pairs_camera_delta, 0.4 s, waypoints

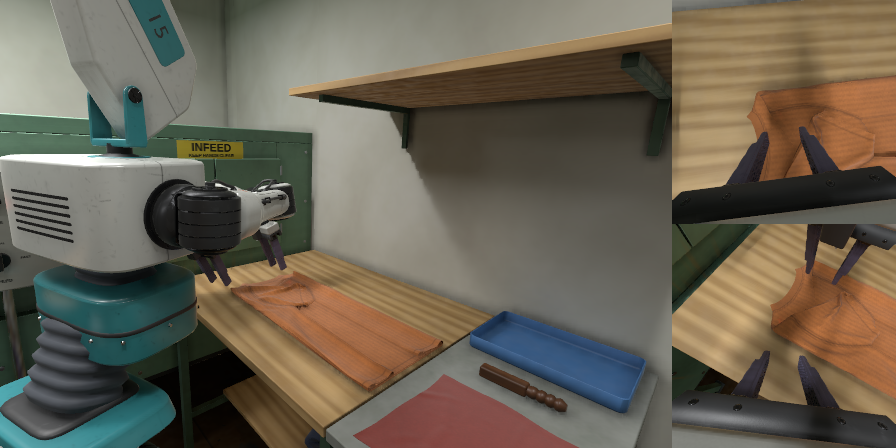R -366 174 1115, 21 79 57, 88 9 -46, 52. L -209 144 1270, 26 89 37, 67 11 -73, 56. Base. Camera 1257, 3 -98 -21

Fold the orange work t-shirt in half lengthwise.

R: position x=+1 y=+1 z=+2 rotation rx=-0.2 ry=+0.0 rz=+0.1 | L: position x=+0 y=+1 z=+1 rotation rx=-0.2 ry=+0.0 rz=+0.1 | base forward=+82 left=+0 turn_left=+0.0
